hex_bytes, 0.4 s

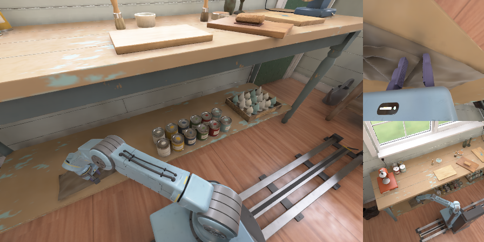R -515 800 328, 0 100 -2, -31 -2 -95, 34. Base. Camera 1015, 0 70 71, 100 0 0

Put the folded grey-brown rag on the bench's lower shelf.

8027637FE800800800A04800800800
